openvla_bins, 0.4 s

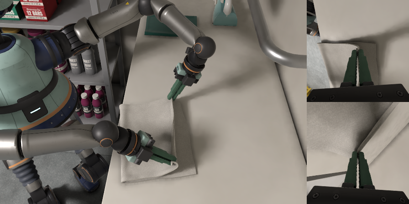R 50 170 832, 75 39 54, 54 -83 -14, 4. L 67 -20 1016, -39 64 66, 92 20 35, 4. Camera 1692, 0 -67 -74

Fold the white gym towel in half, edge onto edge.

134 140 140 128 128 128 0 144 140 140 128 128 128 0
